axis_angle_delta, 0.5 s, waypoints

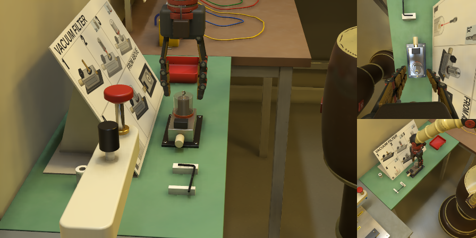R 473 324 102, -1 0 -100, 97 24 -1, 60. Camera 76 1458 616, 31 -84 -44, -94 -33 -1

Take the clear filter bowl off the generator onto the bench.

position: 0.0 0.1 -2.8; rotation: -0.70 0.71 -0.01 0.1; gripper: 5.0
